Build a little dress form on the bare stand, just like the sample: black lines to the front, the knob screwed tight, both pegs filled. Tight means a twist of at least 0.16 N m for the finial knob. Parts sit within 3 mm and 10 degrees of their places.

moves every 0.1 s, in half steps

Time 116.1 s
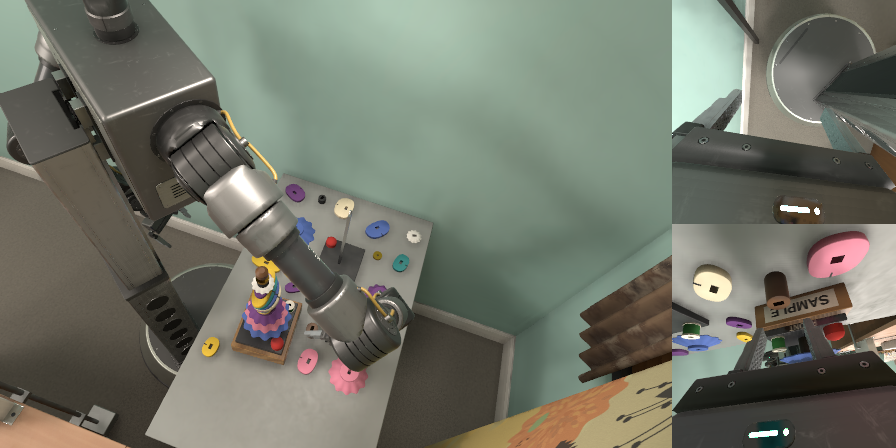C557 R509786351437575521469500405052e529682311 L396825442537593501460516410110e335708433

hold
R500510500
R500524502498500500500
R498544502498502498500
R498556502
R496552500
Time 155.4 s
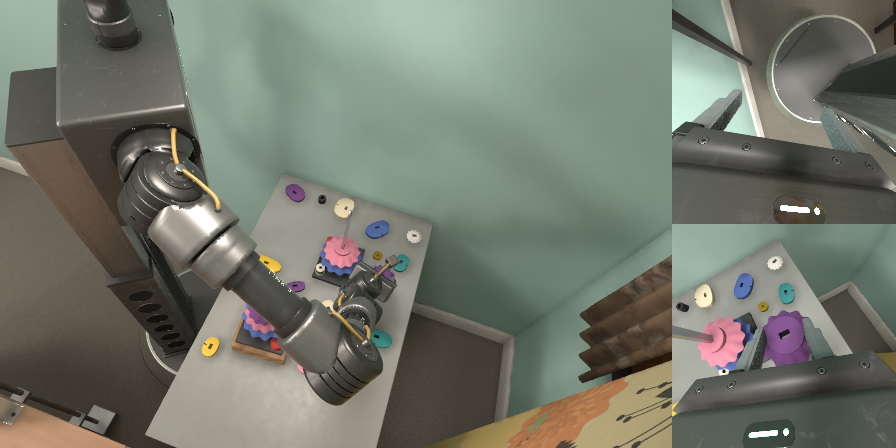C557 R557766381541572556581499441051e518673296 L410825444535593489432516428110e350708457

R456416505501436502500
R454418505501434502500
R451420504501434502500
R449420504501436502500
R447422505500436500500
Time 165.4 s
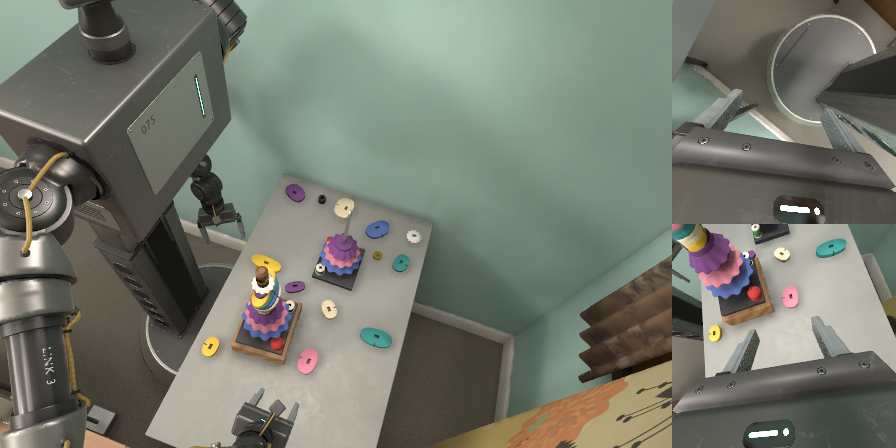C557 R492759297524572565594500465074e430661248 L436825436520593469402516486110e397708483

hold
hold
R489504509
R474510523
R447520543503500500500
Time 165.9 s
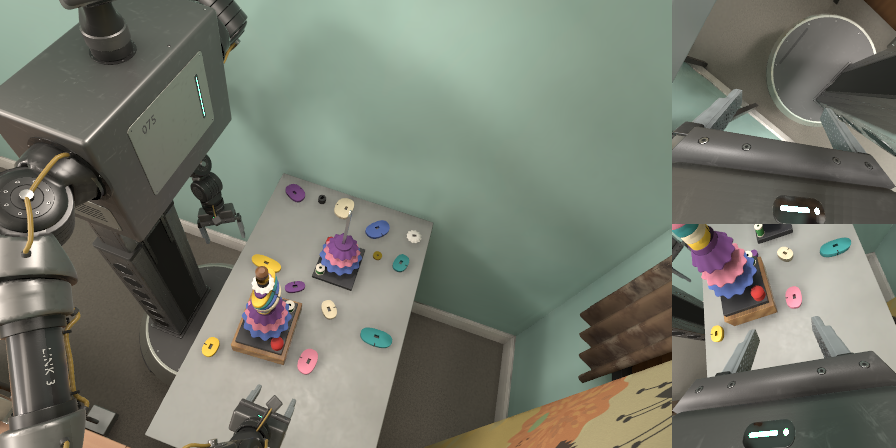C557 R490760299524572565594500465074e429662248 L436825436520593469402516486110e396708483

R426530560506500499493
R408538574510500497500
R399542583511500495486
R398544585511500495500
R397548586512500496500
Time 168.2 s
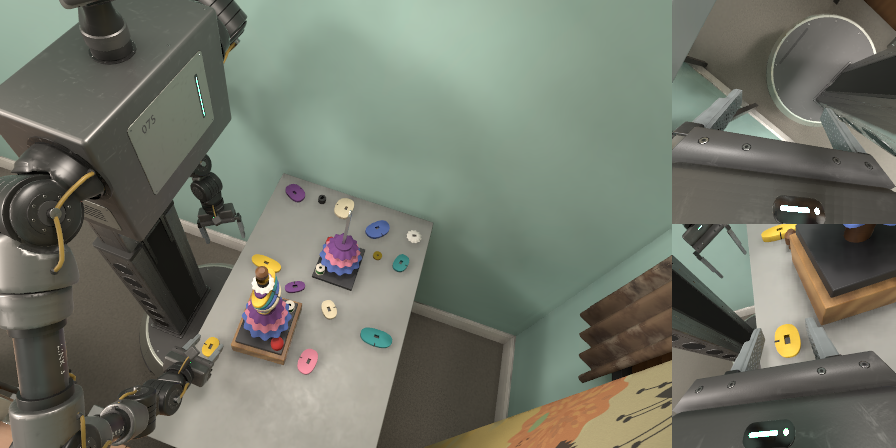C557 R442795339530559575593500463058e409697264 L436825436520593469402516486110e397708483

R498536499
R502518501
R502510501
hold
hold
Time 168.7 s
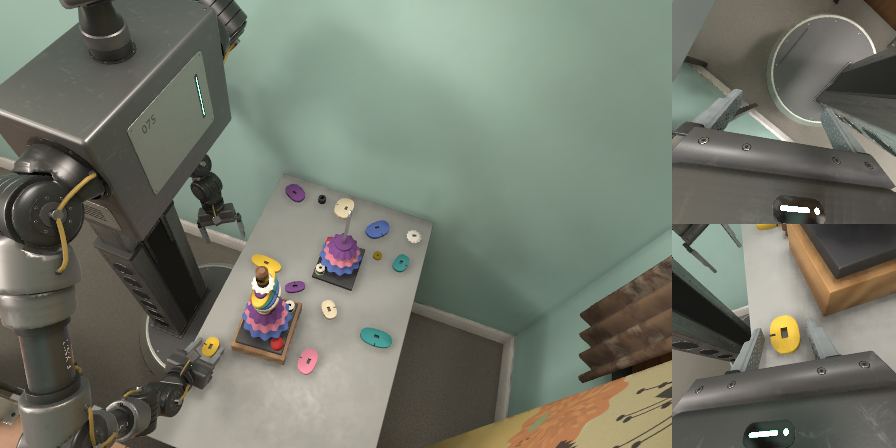C557 R442802339531559575592500462058e410700268 L436825436520593469402516486110e397708483

hold
R498500499500500500479
hold
hold
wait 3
R500498500500500500497
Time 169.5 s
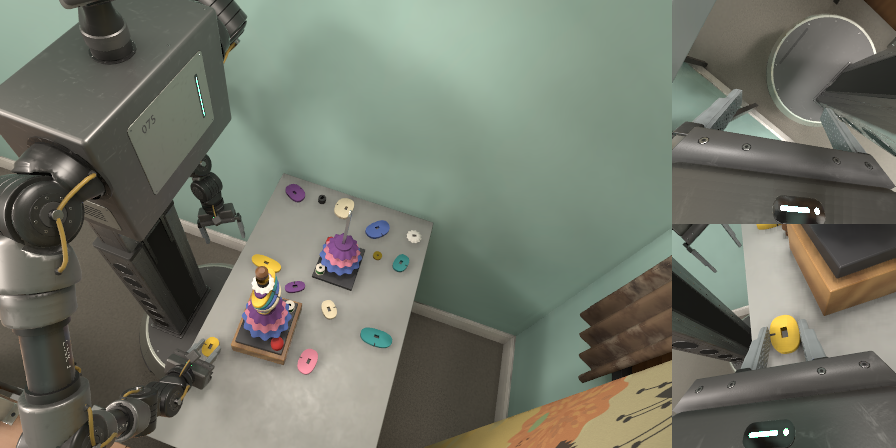C557 R442802339531559575592500462039e409700268 L436825436520593469402516486110e397708483

hold
R500500500
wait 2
R502486501
R500468500
R500438500
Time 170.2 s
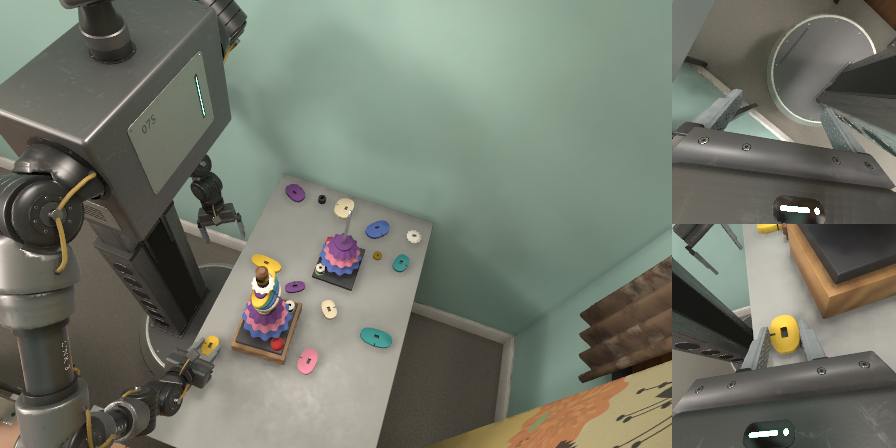C557 R442799339531559575592500462039e409698266 L436825436520593469402516486110e397708483

R500412497
R498388496500504500500
R497374493500508500500
R499368492500516500500
R502366487501520498500e448414456
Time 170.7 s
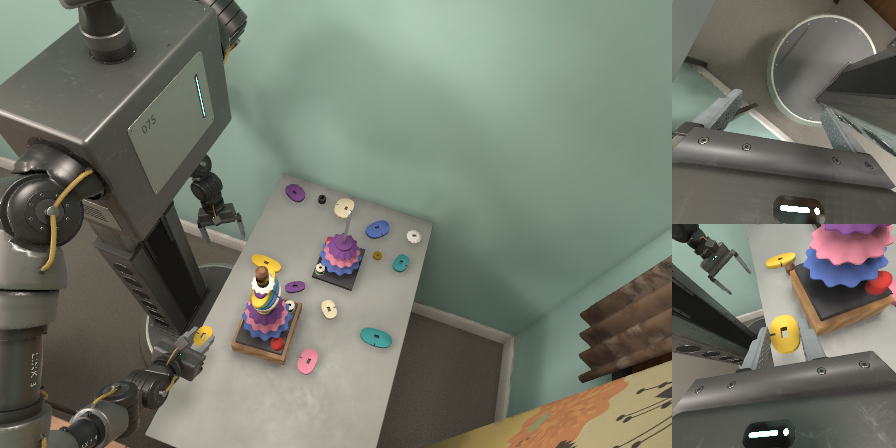C557 R441776338534559573591500458039e401680253 L436825436520593469402516486110e397708483

R506368482501524498500e442412461
R511368478501526498500e442412468
R522370476502526501500
R537374472502526501500
R561384472501526498500
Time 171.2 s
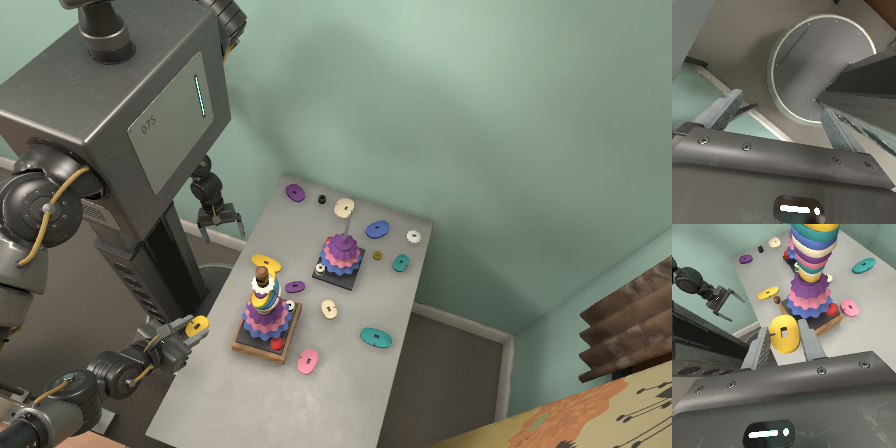C557 R445740332549560563579500439039e388659245 L436825436520593469402516486110e396708483

R582400475501526498500
R604420481501526498500
R620436487500526500500
R631452492500524500500
R633462496500524500500e598522496
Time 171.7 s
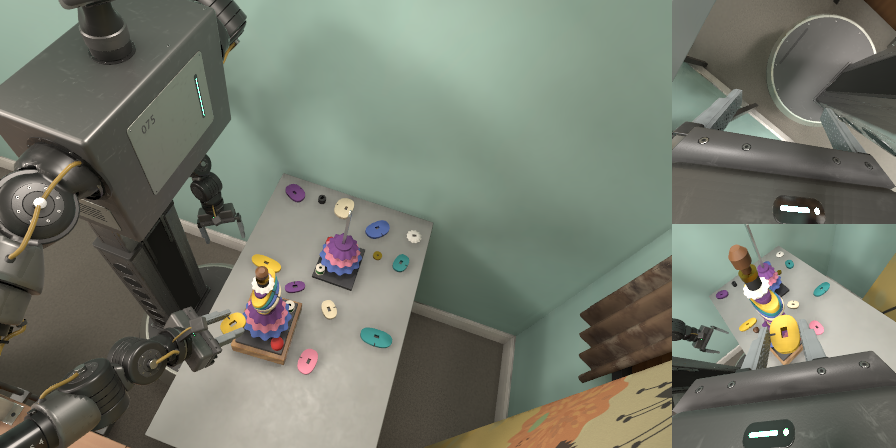C557 R470721328562559551564500423039e394655243 L436825436520593469402516486110e396708483

R634472502501522498500e614520502
R630478507500518500500
R622482511500510500500
R605486511500506500500
R576492510
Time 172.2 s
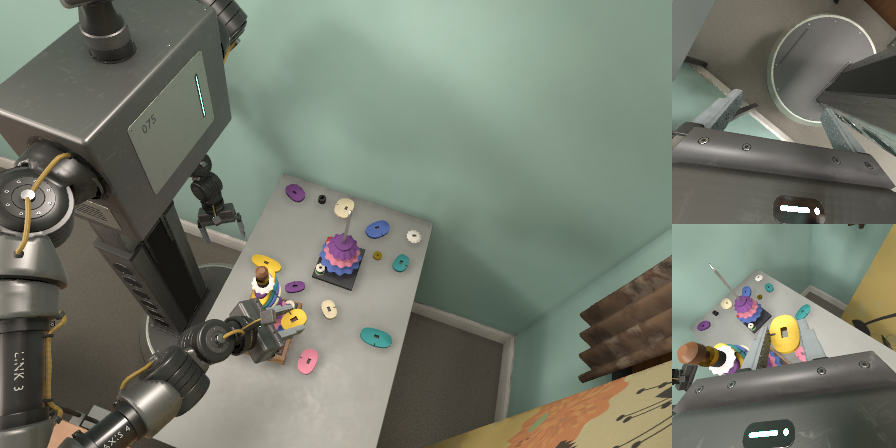C557 R499716329568559544554500416039e422658245 L436825436520593469402516486110e397708483

R547494506
R520498502
hold
R500500500
hold
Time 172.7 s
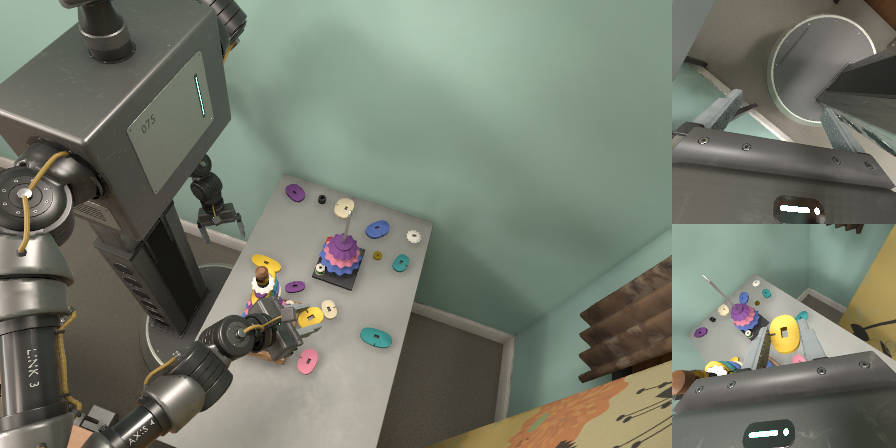C557 R508715330569559543553500415039e428658247 L436825436520593469402516486110e397708483

hold
B500500502
B500500511
B500500524
R500500503 B500500537
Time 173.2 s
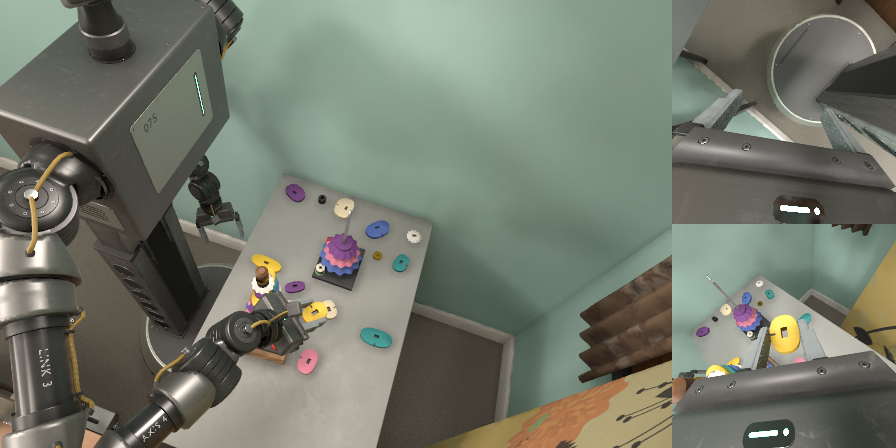C557 R511715334567559546557500418039e432658247 L435825437522593470403516481110e394708482

B500500549
B500500559
B500500567
R501500501 L499500501 B500500573
B500500577
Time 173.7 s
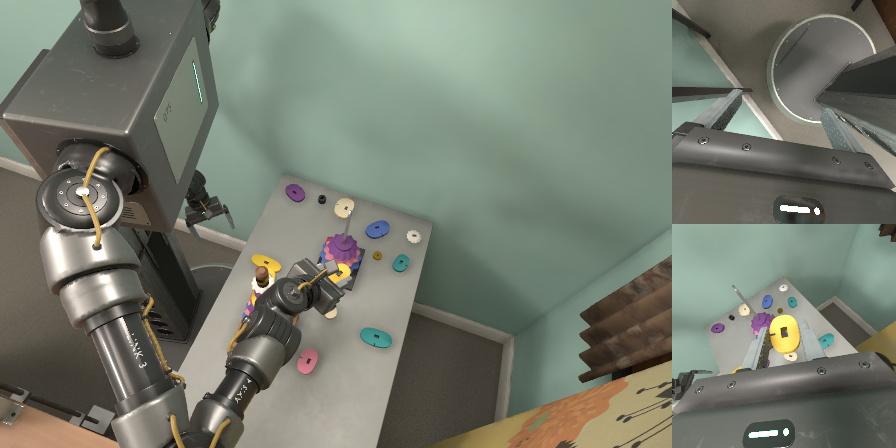C557 R524715360554559560574500433039e465658256 L426825442528593476410516459110e377708477

R501500502500498500500 B500500580
B500500580
B500500578
B500500573
B500500566
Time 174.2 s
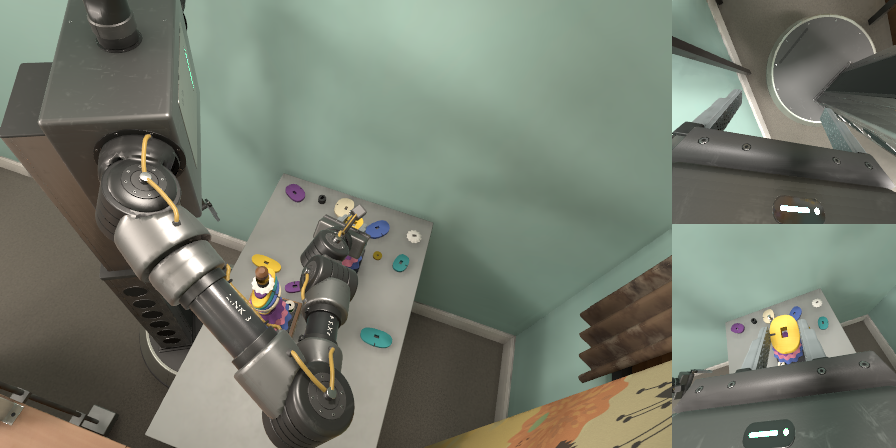C557 R531715393535559573590500457039e505658277 L414825444533593485425516436110e358708464

R497498499 B500500558
B500500548
B500500536
R501500497 B500500523
L502500499 B500500510
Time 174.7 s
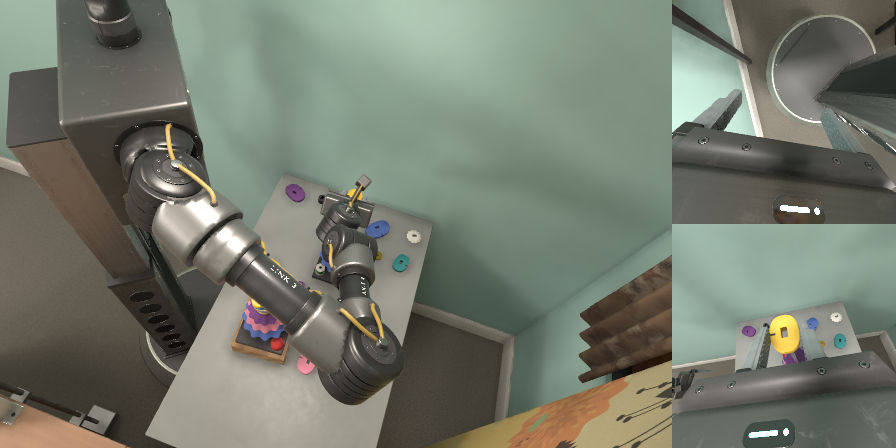C557 R532715409525559577595500469039e523658293 L409825445535593489434516427110e349708455

R501500496500502500500
hold
hold
hold
hold
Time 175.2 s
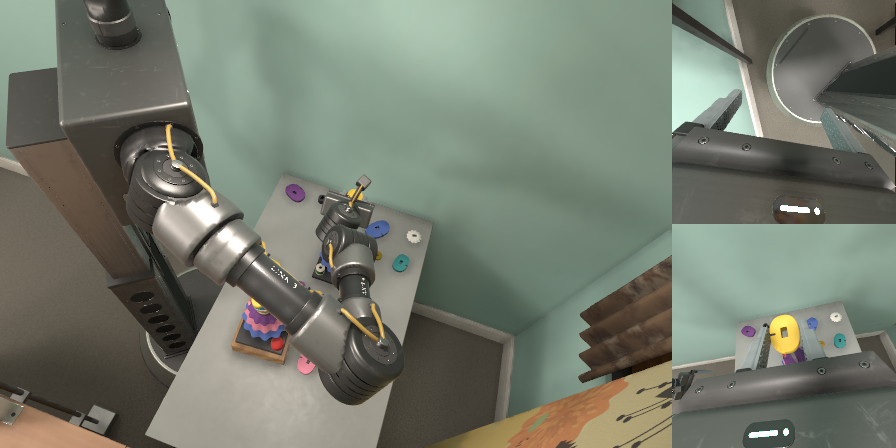C557 R532715409525559577595500469039e524658293 L409825444535593489434516426110e349708455

R497512490
R495524483500502500500
R496536485
R498538492
R500528500
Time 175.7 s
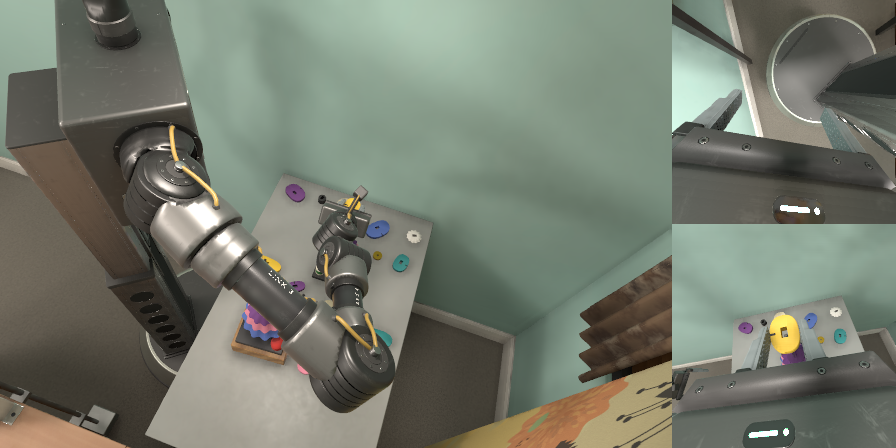C557 R531722406526559577595500468039e521662291 L409825444535593489434516426110e349708455

R501512502
hold
hold
hold
hold
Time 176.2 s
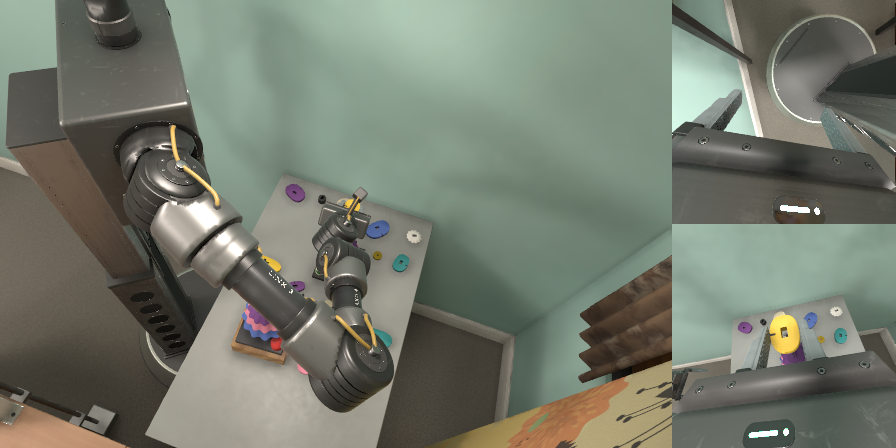C557 R531723406526559577595500468039e520663292 L409825444535593489434516426110e349708455

hold
hold
hold
R499504504500502500500
R500508508
R500514508500502500500
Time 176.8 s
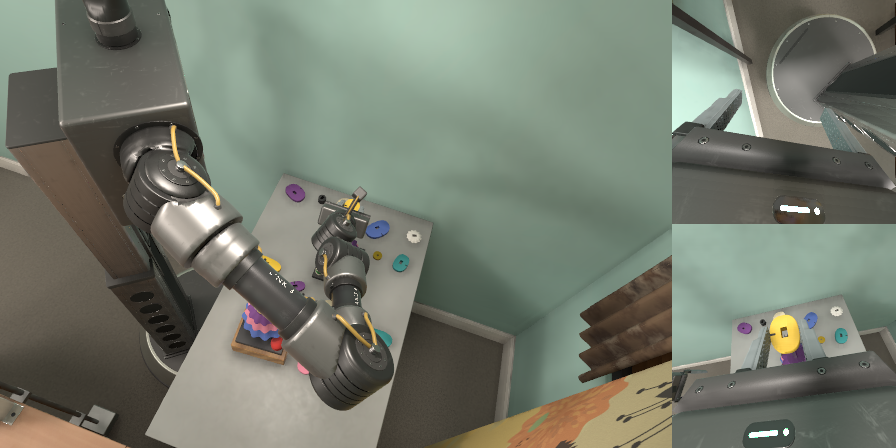C557 R531724407526559576595500467039e521664293 L409825444535593489434516426110e349708455

R502518506
R501522502
R500524500
R498524501
R498526501
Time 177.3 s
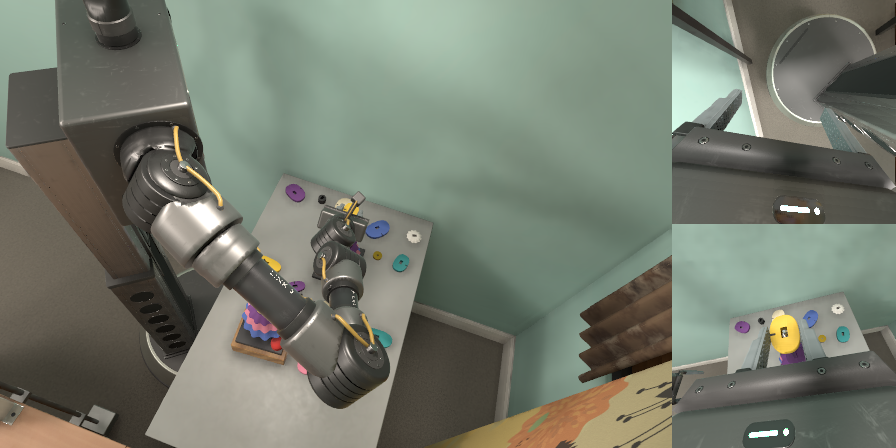C557 R531729408527559576594500467039e520668294 L409825444535593489434516426110e349708455

R500538500
R500556500
R500582500e488544518
R500604500e486554524
R499616498e483560531
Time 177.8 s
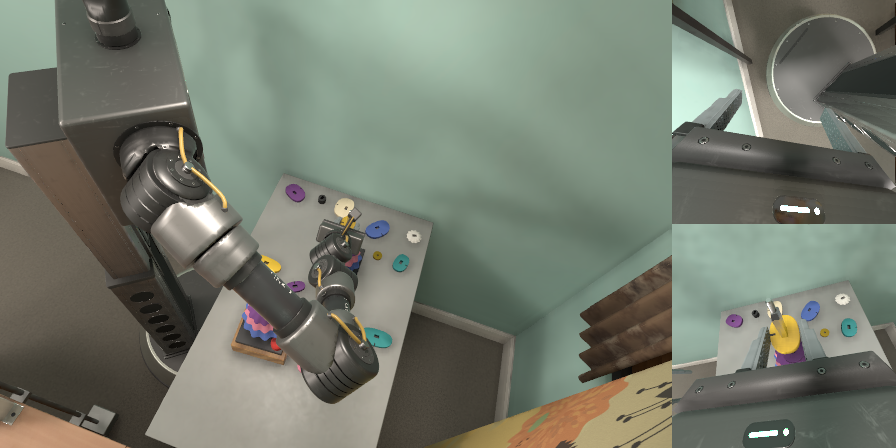C557 R531748408526559576594500467039e518676297 L409825444535593489434516426110e349708455

R499614498
R500592500
R498568501
R499538498
R499520498500500500513
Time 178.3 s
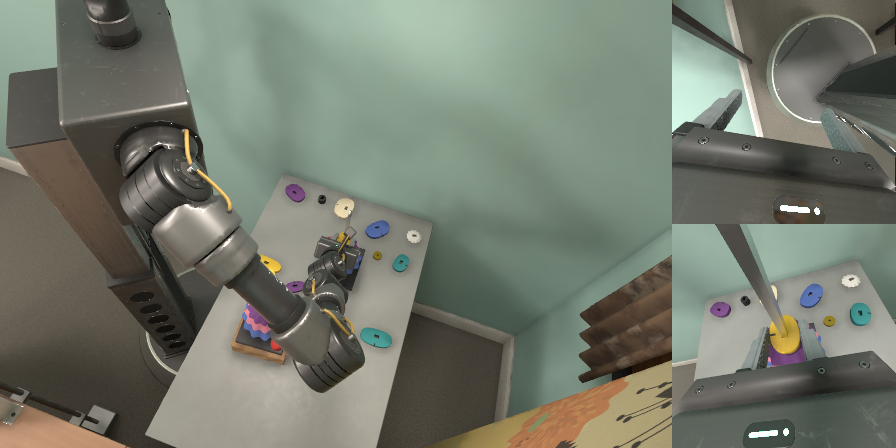C557 R531766408527559577594500467039e514688303 L409825444535593489434516426110e349708455

hold
R500502500
hold
hold
hold
R497492490
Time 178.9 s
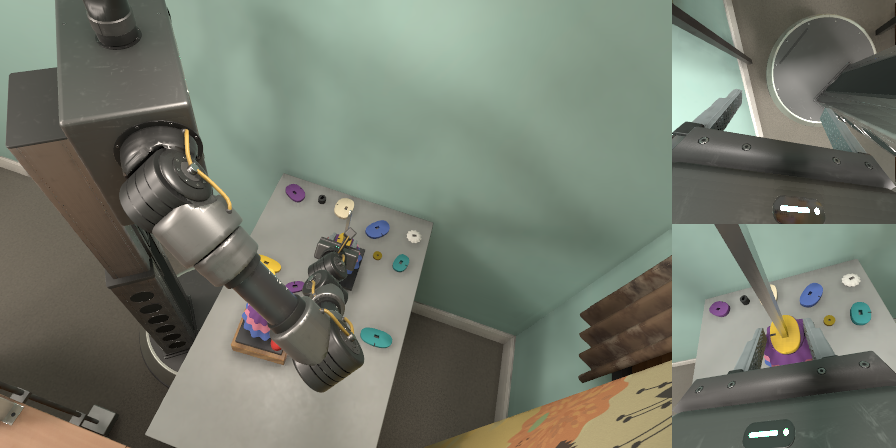C557 R531766408527559577594500467052e514688304 L409825444535593489434516426110e349708455

R494482479
R496470455498502499500
R504468437494506502505
R531492428478522510500
R554524432462538520511
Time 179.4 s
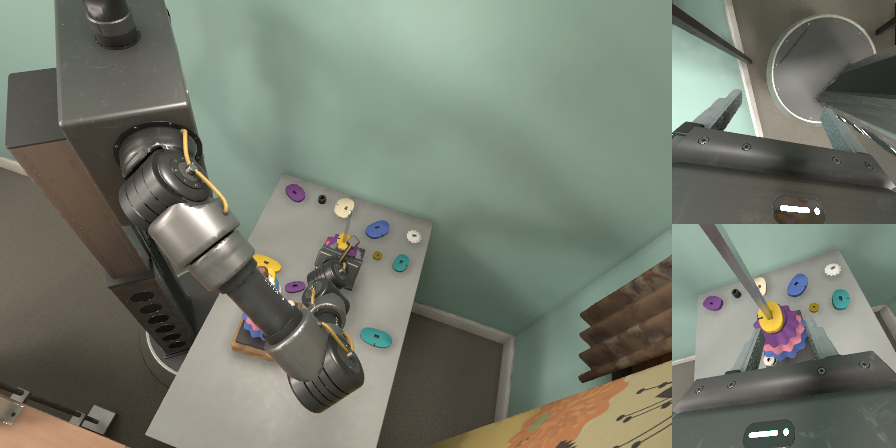C557 R534762394531567568591500458064e512681294 L409825444535593490434517426110e349708455

R549550435451550527500
R529562437450554532508e541488547
R498564436452554538500
R476562434455554541500
R458558437458554544500
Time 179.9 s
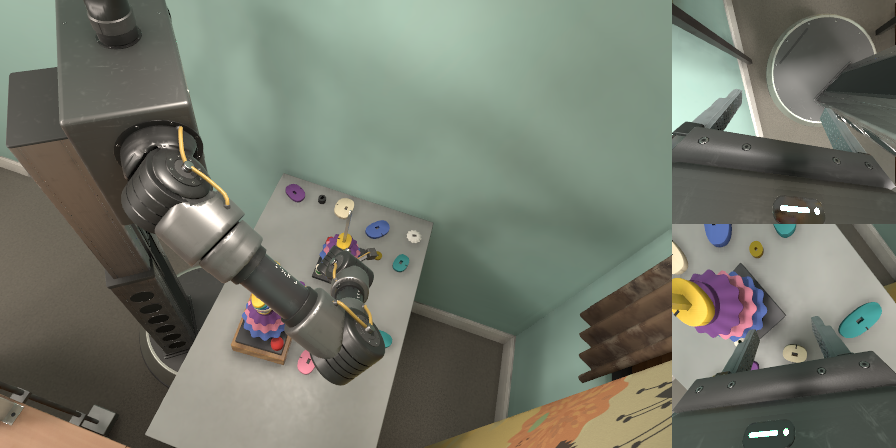C557 R535777379526594523564501423074e521679305 L409825445535593489434516426110e349708455

R449556441463554547500
R445554448470548543500
R443556455477538537505
R457548470488522524500
R475536484
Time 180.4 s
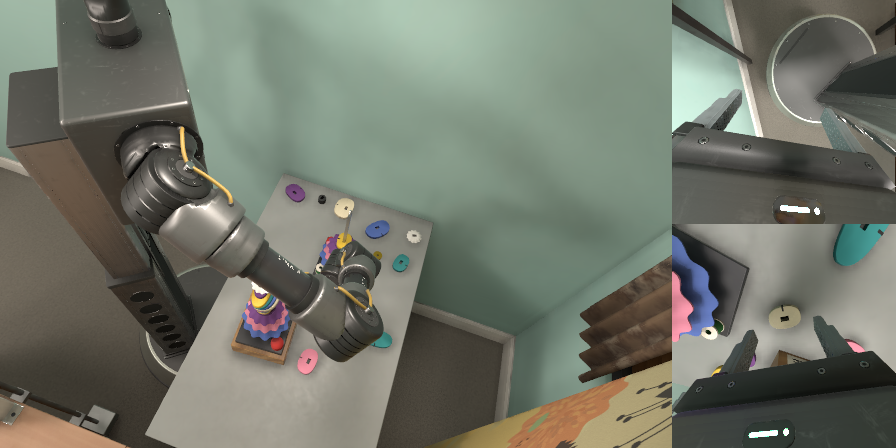C557 R524790368501600501536500407079e522685315 L409825445535593489434516426110e349708455

R490520494499502502497
R496508499498500501500
hold
hold
R500500500
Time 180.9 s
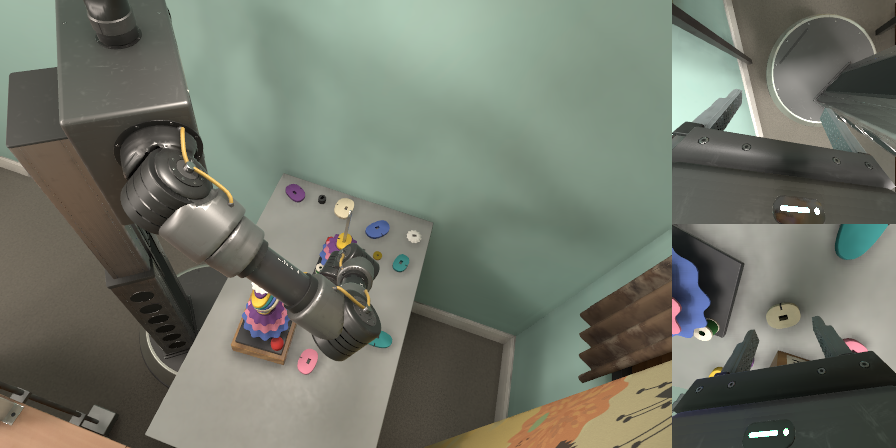C557 R523791368500600500536500407076e521687316 L409825445535593489434516426110e349708455

hold
hold
R498512501
R498524501
R496544501500502500500
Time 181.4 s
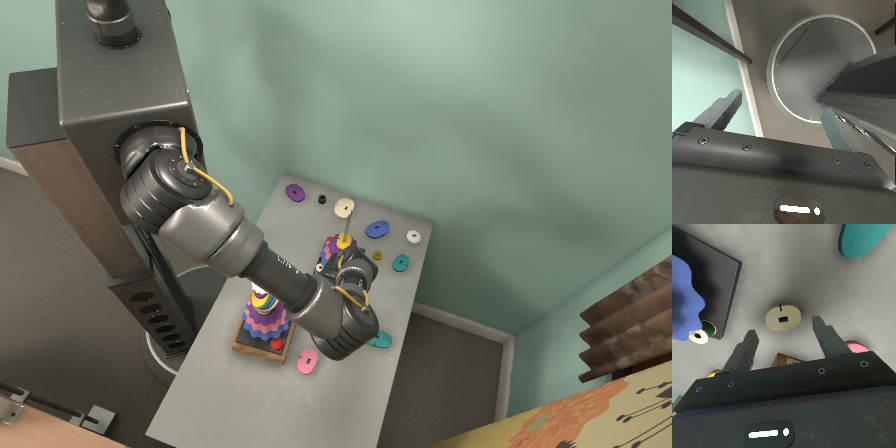C557 R523794368500600500536500407076e521688317 L409825445535593489434516426110e349708455

R498556501
R498552501500502500500
R500536500
R501518502
R500510500
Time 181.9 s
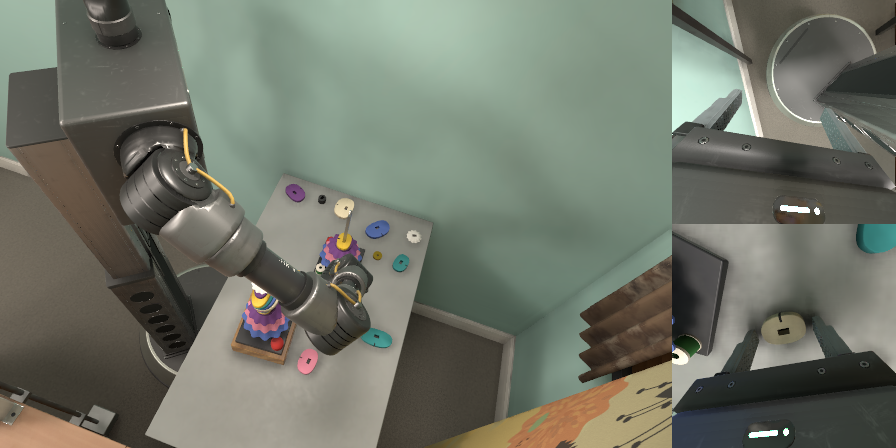C557 R523804368500600500535500406076e518693321 L409825444535593489434516426110e349708455

hold
hold
hold
R500498500500500500479
hold
hold
